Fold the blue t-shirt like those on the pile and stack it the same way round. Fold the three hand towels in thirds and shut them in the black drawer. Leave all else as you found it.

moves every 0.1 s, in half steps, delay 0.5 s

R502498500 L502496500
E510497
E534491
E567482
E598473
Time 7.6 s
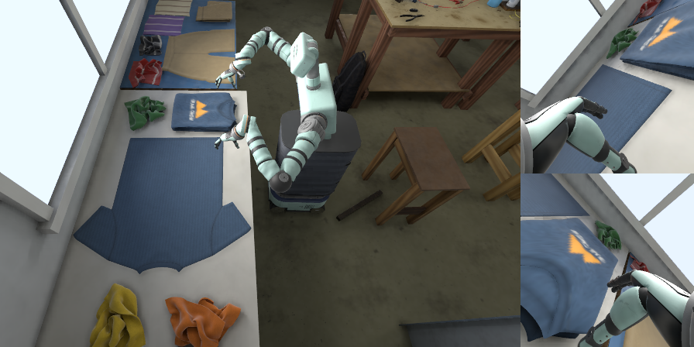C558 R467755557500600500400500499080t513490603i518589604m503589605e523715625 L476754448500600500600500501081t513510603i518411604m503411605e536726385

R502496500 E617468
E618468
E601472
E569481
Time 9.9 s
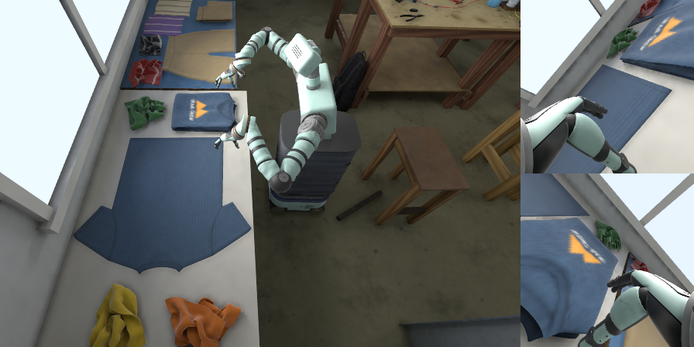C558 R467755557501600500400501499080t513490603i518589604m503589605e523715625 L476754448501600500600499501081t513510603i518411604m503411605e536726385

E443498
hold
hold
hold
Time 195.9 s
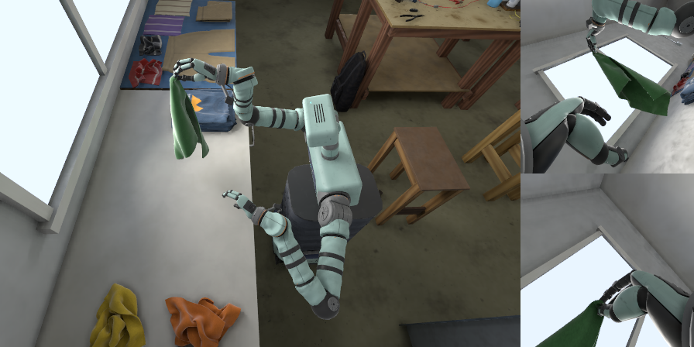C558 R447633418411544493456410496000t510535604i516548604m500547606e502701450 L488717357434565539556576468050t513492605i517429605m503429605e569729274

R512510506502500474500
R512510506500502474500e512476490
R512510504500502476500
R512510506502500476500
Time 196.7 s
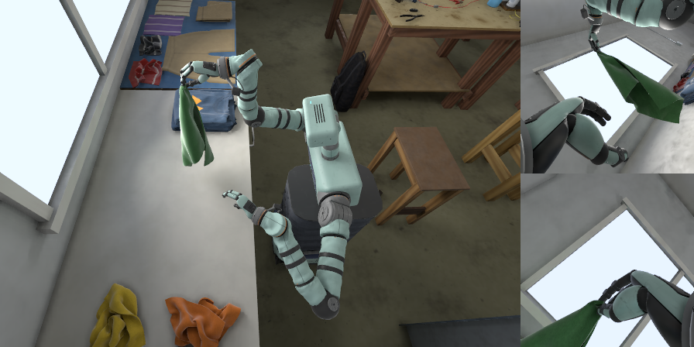C558 R451640419433574494426433494000t511535604i518547604m502544605e507693443 L488717357434565539556576468050t513492605i517429605m503429605e568729274

R508510506502500478500
R508510504502500480500
R508510504502502480500
R508508506502502482500e508480510
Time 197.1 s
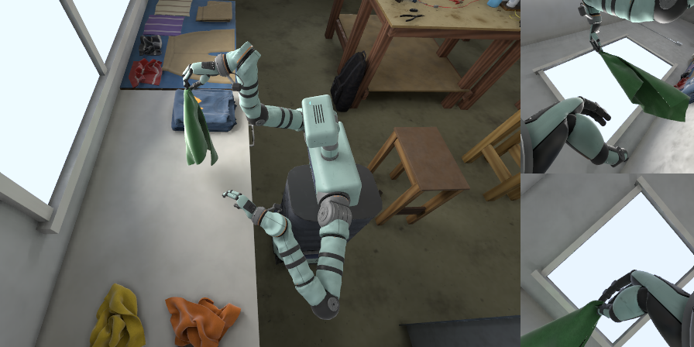C558 R454643420448585495415448493000t511535604i518547604m502544605e510687439 L488717357434565539556576468050t513492605i517429605m503429605e568729274

R510506506500500484500
R506504506500500490500
hold
hold
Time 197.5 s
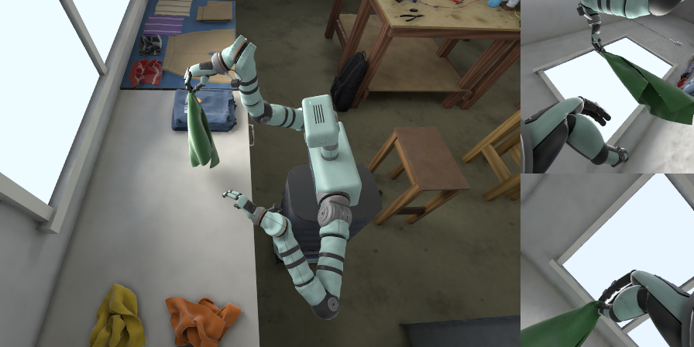C558 R455647420463593497408463492000t511535604i518547604m502543605e514682438 L488717357434565539556576468050t513492605i517429605m503429605e568729274

hold
hold
R506498506
hold
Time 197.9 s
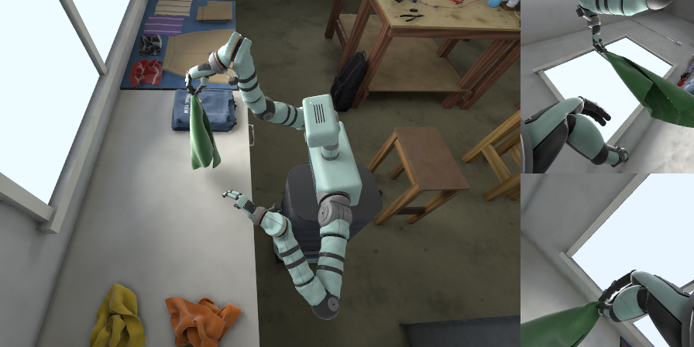C558 R457649421474597498404474492000t511535604i518547604m502543605e516678438 L488717357434565539556576468050t513492605i517429605m503429605e568729274

hold
hold
hold
hold
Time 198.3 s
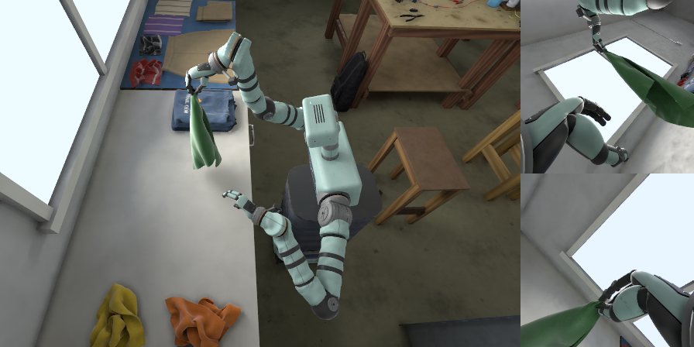C558 R456649421474597498404474492000t511535604i518547604m502543605e516678438 L488717357434565539556576468050t513492605i517429605m503429605e568729274

L500500504508502498500t500495500i500504500m500504500
L498504506514502496500t500494500i500505500m500505500
L496508506516502496500i500505500m500505500
L496508506516502494500i500502500m500501500
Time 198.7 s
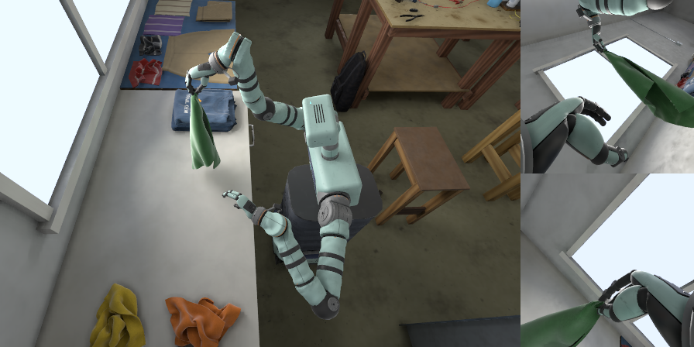C558 R457649421474597498404474492000t511535604i518547604m502543605e516679438 L488717357434565539556576468050t513492605i517429605m503429605e568729274

L496506508518502494500t501486498i500509499m500504499
L496506508518502494500t500497500i500502500m500501500
L496508508518502494500t501488498i500509499m500506499
L494508508518500494500t499506501i500497501m500500501
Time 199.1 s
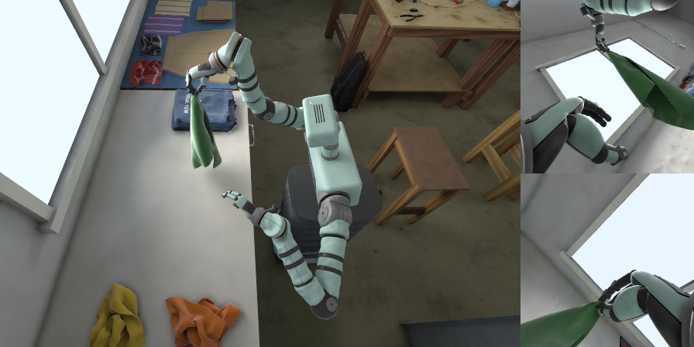C558 R457649421474597498404474492000t511535604i518547604m502543605e516679438 L487718358436563544557577472042t513488605i517433605m503433605e567734275

L494508510520500494500
L496508510520502492500
L494508510520502492500t500503500
L494508510520502494500
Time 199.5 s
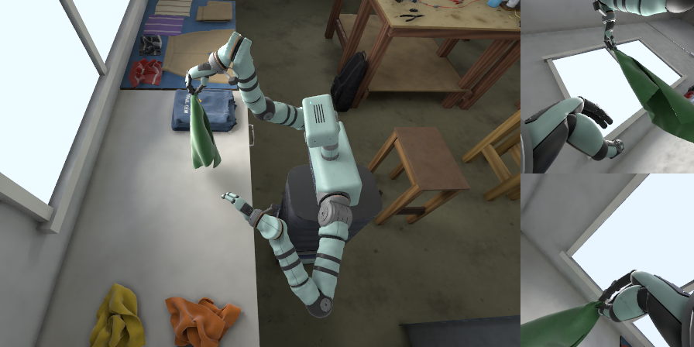C558 R457649421474597498404474492000t511535604i518547604m502543605e516679438 L486720359439560552560578481029t513479604i517439605m504436605e566740276

L494510512522502494500
L494510512522502492500
L494508512522502492500
L496508512522502492500
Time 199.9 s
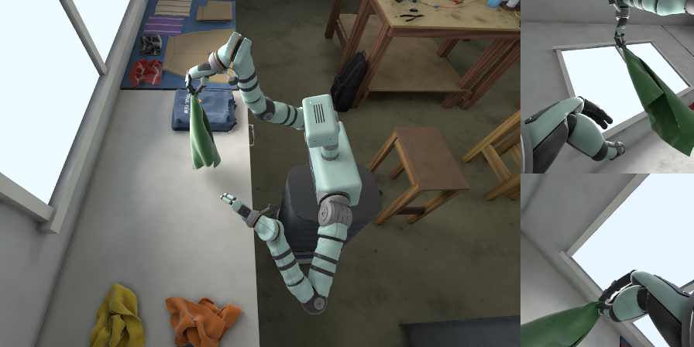C558 R457649421474597498404474492000t511535604i518547604m502543605e516679438 L484722361443555561564576492035t512484605i517437606m503436606e564749280

L496508512522502492500
L494508512522502494500
L494508512524502492500
L494508514524502492500
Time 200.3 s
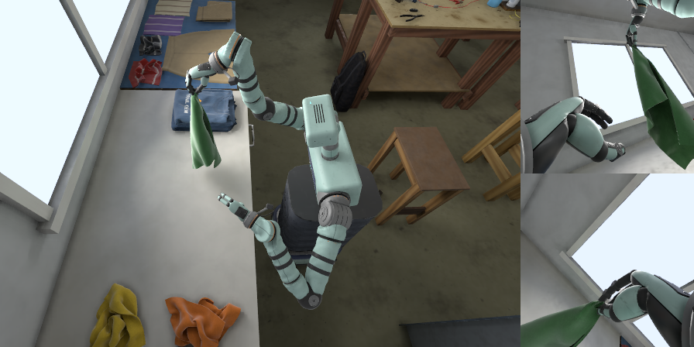C558 R457649421474597498404474492000t511535604i518547604m502543605e516679438 L483725363447547571568573503036t513485605i517436606m503436606e563758284

L494508516524502492500
L492508516524502492500
L492508516524502492500
L494508516524502492500
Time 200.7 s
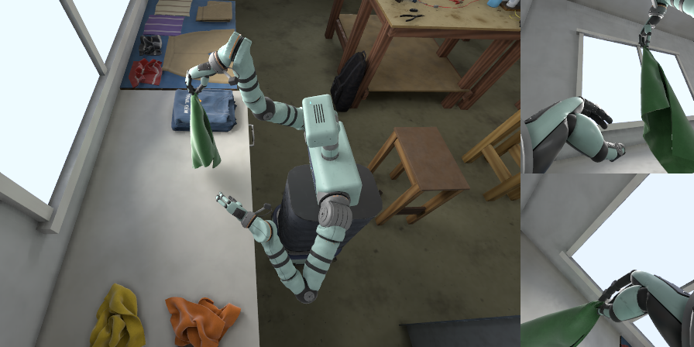C558 R457649421474597498404474492000t511535604i518547604m502543605e516679438 L481727365450537579572568514036t513485605i517436606m503436606e562767290

L494508516524502492500
L494506518524502492500
L494506518524502492500
L492504518524502492500
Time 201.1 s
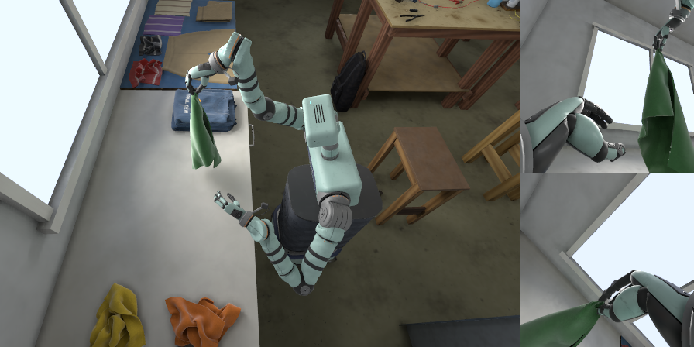C558 R457649421474597498404474492000t511535604i518547604m502543605e516679438 L479729369454522586577558526036t513485605i517436606m503436606e561778301

L492504516524506492500
L492506516522508492500
L492506516522510492500
L492504518522514494500
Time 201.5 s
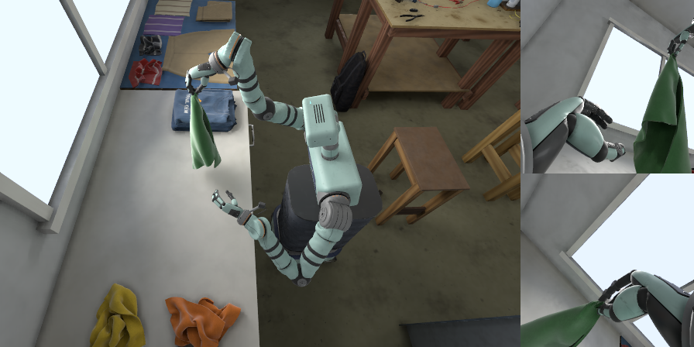C558 R457649421474597498404474492000t511535604i518547604m502543605e516679438 L477731372456510589581549534036t513485605i517436606m503436606e562784308

L492504518520514494500
L492504518520514494500
L492504518522514494500
L490504518520512494500
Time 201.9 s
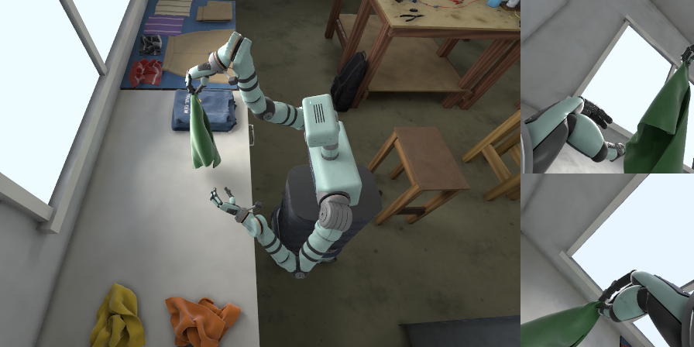C558 R457649421474597498404474492000t511535604i518547604m502543605e516679438 L475733375460497592585537538036t513485605i517436606m503436606e562789316

L490504518520512494500
L492504520520514494500
L492504520520514494500
L492504522520512494500
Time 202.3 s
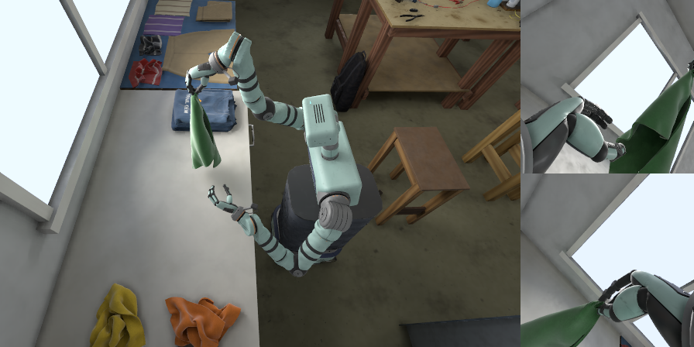C558 R457649421474597498404474492000t511535604i518547604m502543605e516679438 L473734379470483594590527534036t513485605i517436606m503436606e560789317

L494504522520512494500
L494502522518514494500
L496502522518514494500
L496502524518512494500
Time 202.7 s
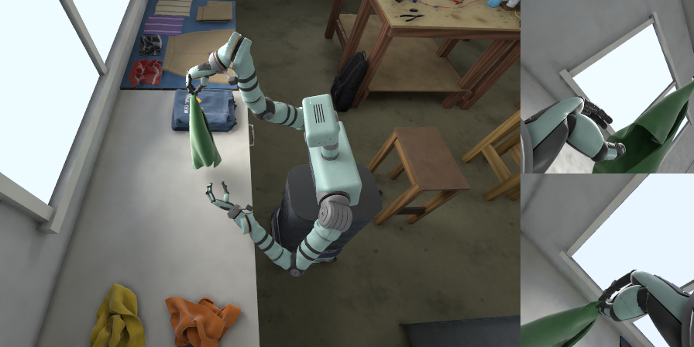C558 R457649421474597498404474492000t510538603i518548604m503539603e516679438 L471735383478469592594518528036t513485605i517436606m503436606e558788317

L496500524518512494500
L498498524518512496500
L498500524516510496500
L498498524516510494500
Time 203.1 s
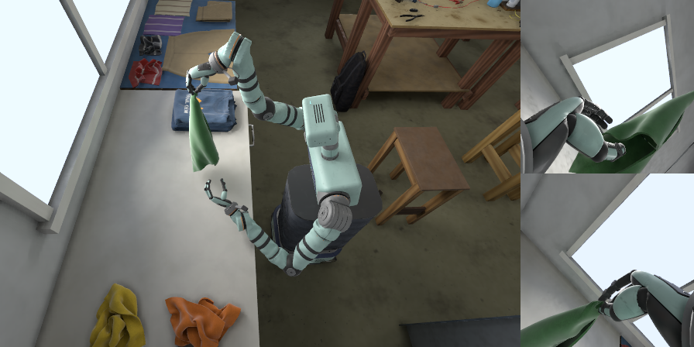C558 R457649421474597498404474492000t510538603i518548604m503539603e516679438 L469736387486456588597509520036t513485605i517436606m503436606e553785316

L500496502500500500500
hold
hold
hold
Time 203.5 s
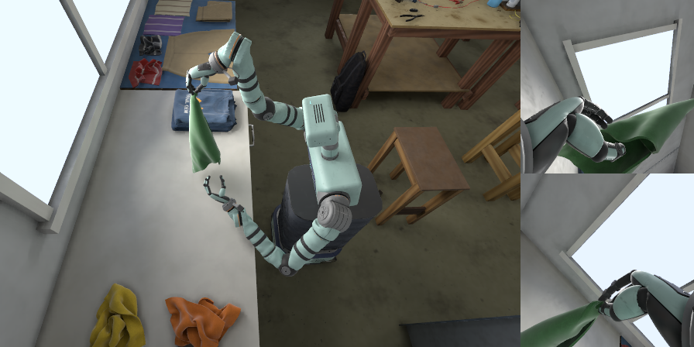C558 R457649421474597498404474492000t510538603i518548604m503539603e516679438 L468737392492444582599503512036t513485605i517436606m503436606e549782316

hold
hold
hold
Le490488488
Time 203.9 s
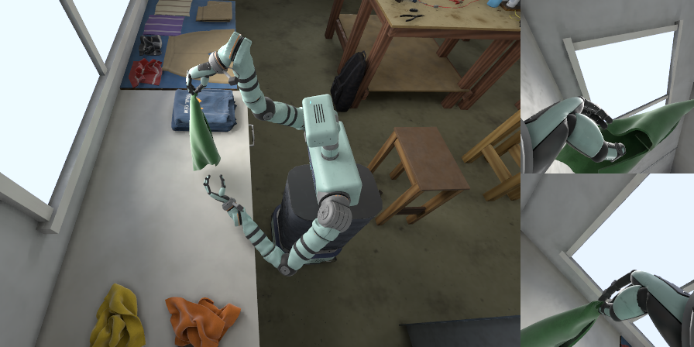C558 R457649421474597498404474492000t510538603i518548604m503539603e516679438 L468737392492443582599503512036t513485605i517436606m504436606e548782316

Le482472474
L504496502e472454460
L504496502e462436452
Le456422454
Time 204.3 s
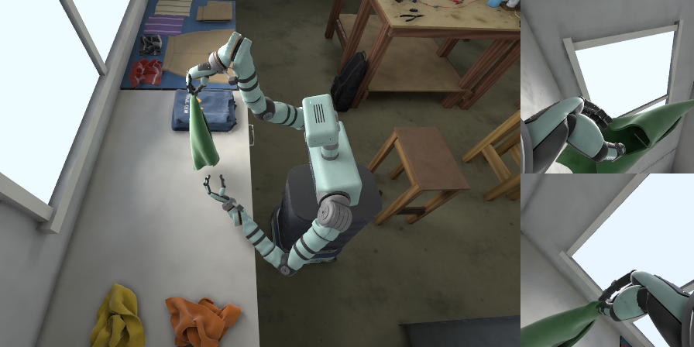C558 R457649421474597498404474492000t510538603i518548604m503539603e516679438 L468737392492443582599503512036t513485605i517436606m504436606e548782316

L502496502e452412460
Le450408468
Le452408480
L502496502e454408492
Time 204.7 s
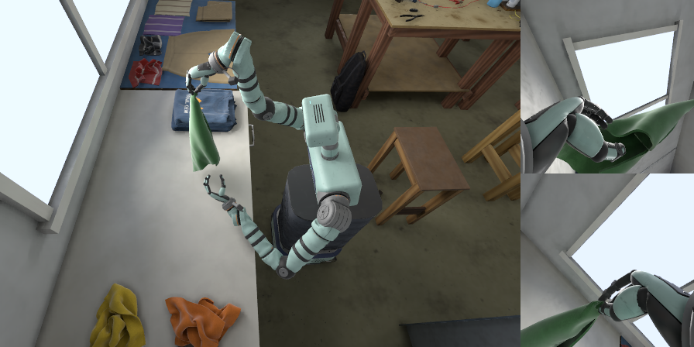C558 R457649421474597498404474492000t510538603i518548604m503539603e516679438 L468737392492443582599503512036t513485605i517436606m504436606e543774309

Le462422500
L502496502
hold
hold
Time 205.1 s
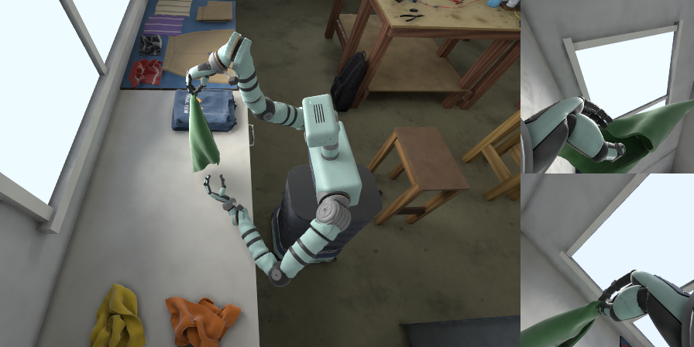C558 R457649421474597498404474492000t510538603i518548604m503539603e516679438 L468737392492443582599503512036t513485605i517436606m503436606e536759302

hold
hold
hold
L502496504492500500500t500501500
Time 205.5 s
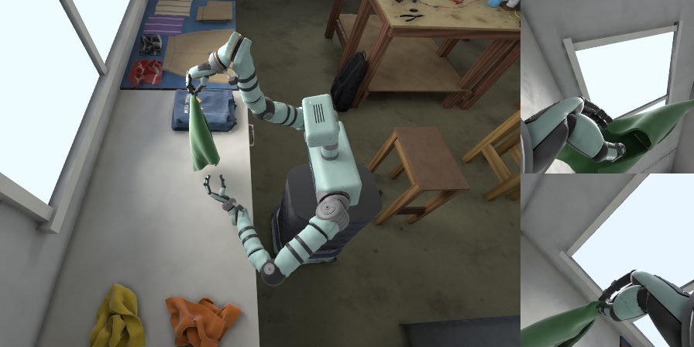C558 R457649421474597498404474492000t510538603i518548604m503539603e516679438 L468737392492443582599503512036t513485605i517436606m503436606e529744301

L502494504486502498500t500504500i500496500m500496500
L502494504482502496500
L502496504480502496500
L500494506480502498500
L500494506480502498500
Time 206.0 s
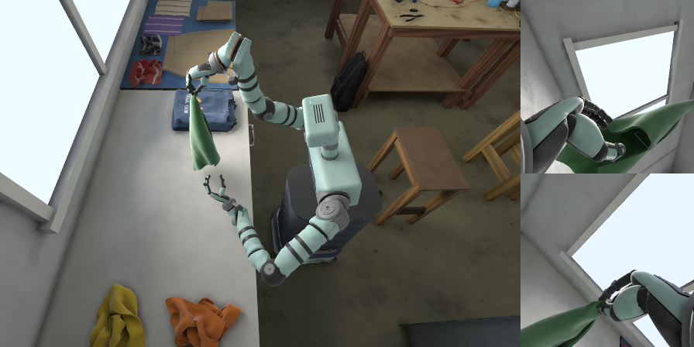C558 R457649421474597498404474492000t510538603i518548604m503539603e516679438 L468737392492444583599503512036t513485605i517436606m504436606e529744301

L500494506478500498500e496462494
L502494508476500496500
L502492510476502496500
L500492510476502496500
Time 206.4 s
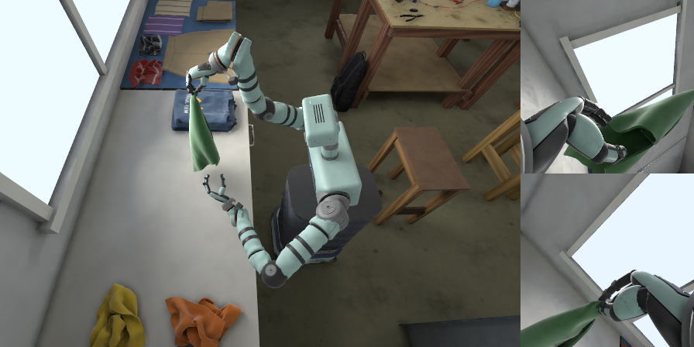C558 R457649421474597498404474492000t510538603i518548604m503539603e516679438 L468737393492456589599502510043t513488605i517433606m503432606e529739298

L500494510476502496500
L502494508474502498500
L502494508474502498500
L502494512474500498500
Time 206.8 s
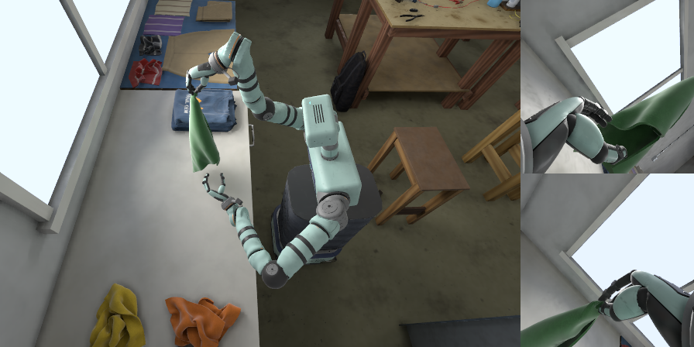C558 R457649421474597498404474492000t510538603i518548604m503539603e516679438 L467736394492474596600501509044t513489605i517432606m503432606e529729296

L500496512474500498500
L500496514472500498500
L502496514472500498500
L502498514472500498500
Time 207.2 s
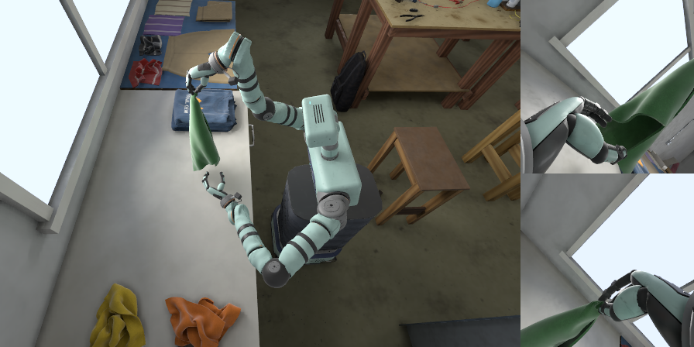C558 R457649421474597498404474492000t510538603i518548604m503539603e516679438 L467736396493490599600500508044t513489605i517432606m503432606e529722296

L502498514474500498500
L502500514474500498500
L502500516472500498500e494432546
L500500518474500498500e494424558
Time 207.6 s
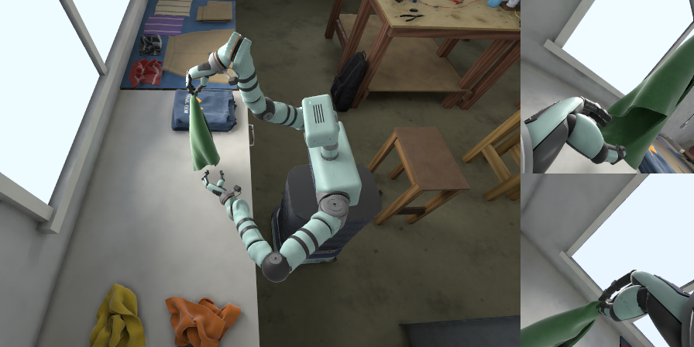C558 R457649421474597498404474492000t510538603i518548604m503539603e516679438 L466737398493510599600500507044t513489605i517432606m503432606e528710298

L500500518480500498500e494444552
L500502520486498500500e492468540
L500506522490500500500
L500506524496500500500
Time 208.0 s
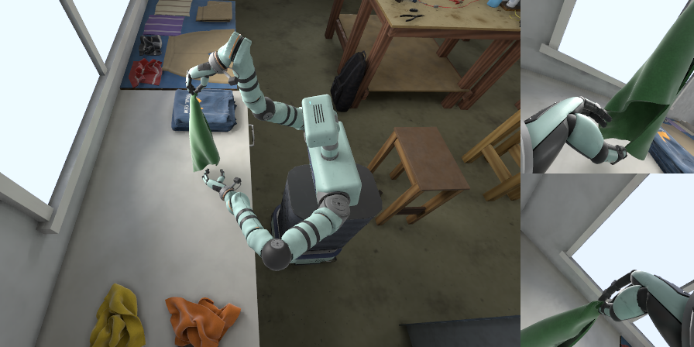C558 R457649421474597498404474492000t510538603i518548604m503539603e516679438 L466738401493531595600500507044t513489605i517432606m503432606e527693307

L502508526
L502508528
L502508528
L502510528
